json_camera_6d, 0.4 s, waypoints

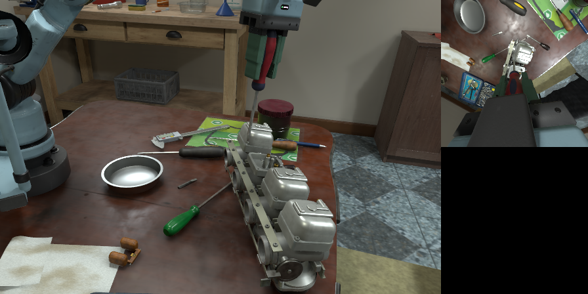R 72 -135 588, -13 90 43, 78 -17 60, 31. Camera 424, 3 -88 -48
{"arm": {"position": [0.072, -0.135, 0.588], "rotation": [-0.614, -0.411, 0.674, 0.778, -0.172, 0.604], "gripper": 0.031}}

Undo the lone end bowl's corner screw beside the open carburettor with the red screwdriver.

{"arm": {"position": [0.073, -0.139, 0.587], "rotation": [-0.063, -0.432, 0.900, 0.988, 0.101, 0.118], "gripper": 0.022}}
